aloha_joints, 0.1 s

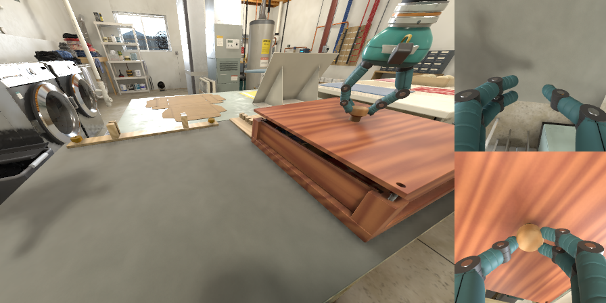R joints 36 117 -44 119 97 -59 -4, 341 -499 149, 13 -11 -99, 88 48 7, 24, tips 0 -23 145, 12 20 146, -12 17 146. L joints 99 62 -93 109 -85 71 -118, 436 173 111, 0 0 -100, -100 8 0, 31, tips 0 25 146, 12 -23 146, -12 -24 147. Torso joints 475. Base. Head -30 32. Camera 186 -45 249, 73 -42 -53, -50 -87 0
[1.721, 1.078, -1.621, 1.910, -1.487, 1.240, -2.055, 0.24, 0.000, 0.025, 0.146, 0.012, -0.023, 0.146, -0.012, -0.024, 0.147, 0.629, 2.046, -0.775, 2.074, 1.689, -1.023, -0.073, 0.19, 0.000, -0.023, 0.145, 0.012, 0.020, 0.146, -0.012, 0.017, 0.146, 0.475, 0.000, 0.000, 0.000, -0.522, 0.559]

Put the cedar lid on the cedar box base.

[1.720, 1.079, -1.621, 1.911, -1.487, 1.239, -2.056, 0.24, 0.000, 0.024, 0.146, 0.012, -0.024, 0.146, -0.012, -0.023, 0.146, 0.627, 2.047, -0.776, 2.078, 1.686, -1.020, -0.069, 0.08, 0.000, 0.001, 0.135, 0.012, -0.001, 0.137, -0.012, 0.003, 0.141, 0.475, 0.000, 0.000, 0.000, -0.520, 0.559]
